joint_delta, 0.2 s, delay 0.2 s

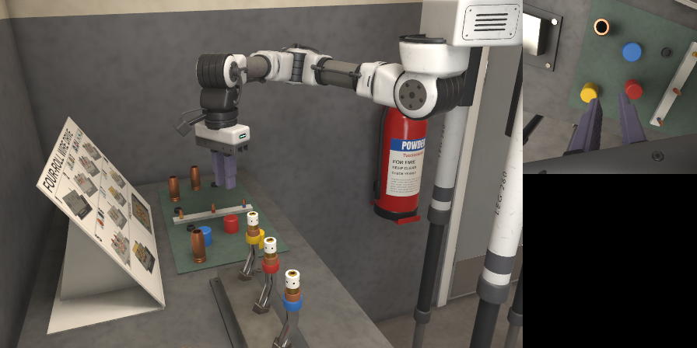R joints 49 93 -82 119 -84 96 18, 656 77 153, 0 0 -100, 79 -62 0, 20. Torso joints 659. Base. Camera 534 868 494, 5 -92 -38, -100 -5 -3

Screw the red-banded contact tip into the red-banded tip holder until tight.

R586462450449437480098500
